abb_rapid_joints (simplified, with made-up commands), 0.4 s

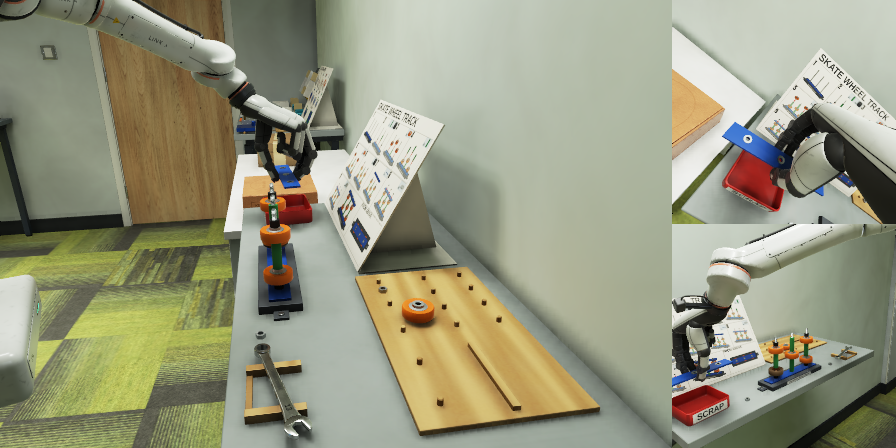R joints -28 28 85 -54 53 54, 725 257 911, 3 -3 -100, 96 -28 4, 30, tips 21 39 176, 34 91 178, 9 92 178, -15 61 80, -31 60 72. Torso joints 406. Base. Camera 313 -785 1192, 43 83 -35, 88 -47 -2
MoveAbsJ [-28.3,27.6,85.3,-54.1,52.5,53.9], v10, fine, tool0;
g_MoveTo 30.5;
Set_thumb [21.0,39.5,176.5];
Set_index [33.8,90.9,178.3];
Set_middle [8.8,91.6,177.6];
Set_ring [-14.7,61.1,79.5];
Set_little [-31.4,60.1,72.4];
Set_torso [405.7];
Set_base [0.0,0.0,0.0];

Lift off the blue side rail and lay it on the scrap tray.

MoveAbsJ [-28.2,30.3,89.5,-57.5,45.9,63.1], v150, fine, tool0;
g_MoveTo 15.9;
Set_thumb [24.0,60.4,171.5];
Set_index [31.7,79.8,175.3];
Set_middle [8.0,82.3,174.9];
Set_ring [-15.1,61.6,79.1];
Set_little [-30.8,60.0,72.4];
Set_base [0.0,-0.1,0.0];
